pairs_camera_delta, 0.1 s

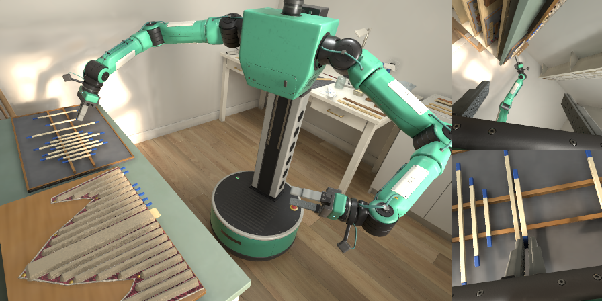R -619 -142 1113, -46 85 23, -60 -50 62, 7. L 189 127 718, -93 -20 30, -20 -40 -89, 110. Base. Camera 628, 8 -81 -57

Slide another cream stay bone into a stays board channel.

R: position x=+34 y=-5 z=-30 rotation rx=+0.1 ry=-0.5 rz=-0.3 grip=-7 | L: position x=+0 y=+0 z=+0 rotation rx=+0.0 ry=+0.0 rz=+0.0 | base forward=+0 left=+0 turn_left=+0.0
